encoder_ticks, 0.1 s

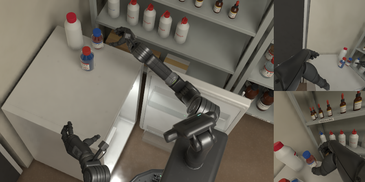R joints 17 35 13 108 3 -74 97, 536 -515 1005, 81 8 -57, 10 -100 0, 63, tips 15 8 125, 21 86 126, 4 86 125, -12 87 122, -27 89 109. L joints 55 27 -27 137 46 -89 85, 410 30 1170, 17 -76 -62, -98 -7 -19, 96, tips 15 12 123, 21 -106 124, 4 -106 125, -13 -107 122, -28 -104 102. Torso joints 303. Camera 89 436 2445, 14 -45 -88, -92 -39 5
2245,2450,2197,3279,2085,1209,3151,63,15,8,125,21,86,126,4,86,125,-12,87,122,-27,89,109,2673,2358,1746,3605,2576,1031,3020,96,15,12,123,21,-106,124,4,-106,125,-13,-107,122,-28,-104,102,303

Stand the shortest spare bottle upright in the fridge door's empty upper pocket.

2345,2443,2150,3175,2040,1210,3157,64,15,8,125,21,86,126,4,86,125,-12,88,122,-27,89,109,2672,2358,1746,3605,2577,1032,3020,96,15,12,123,21,-106,124,4,-106,125,-13,-107,122,-28,-104,102,303
